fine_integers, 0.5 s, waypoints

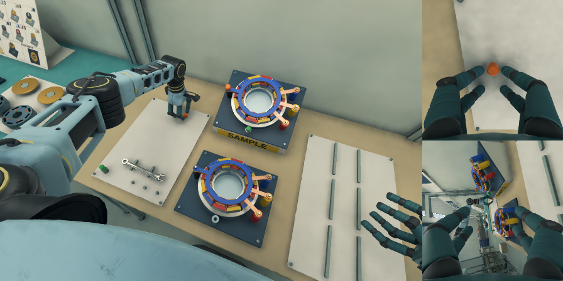R 365 -288 1065, 53 80 -26, -14 -22 -97, 69, tips 19 -43 131, 19 43 131, -19 42 131, -19 -42 131. L 586 352 903, 0 0 -100, -100 1 0, 26, tips 19 21 131, 19 -21 131, -19 -21 131, -19 21 131. Base. Camera 119 26 1529, 51 21 -83, 38 -93 0
36467,-28787,106504,-17761,5366,-4115,6919,1858,-4288,13070,1857,4251,13091,-1857,4249,13112,-1857,-4241,13092,58631,35214,90282,-22122,22287,79,2554,1854,2094,13099,1857,-2081,13098,-1857,-2075,13090,-1857,2051,13070,0,0,0

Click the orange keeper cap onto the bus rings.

36442,-28744,106556,-17751,5340,-4096,6946,1858,-4263,13069,1857,4247,13088,-1857,4250,13110,-1857,-4278,13091,58631,35214,90082,-22082,22265,69,1659,1854,1644,13102,1857,-1622,13109,-1857,-1619,13106,-1857,1638,13064,3,13,3
